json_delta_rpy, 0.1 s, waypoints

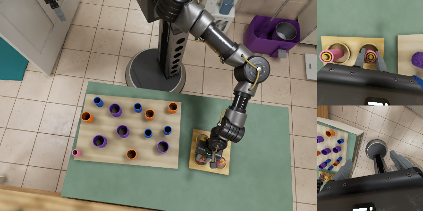R 453 59 428, 0 0 -100, 0 -100 0, 110. L 129 811 55, 28 27 -92, 71 -71 0, 28. Camera 363 748 1101, -14 -25 -96, -91 41 3

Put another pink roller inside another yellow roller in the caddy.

{"right": {"position": {"x": 0.5, "y": 0.1, "z": -0.5}, "rotation": {"roll": 0.0, "pitch": 0.0, "yaw": -0.1}}, "left": {"position": {"x": -0.2, "y": -0.1, "z": 0.1}, "grip": 0.39}}
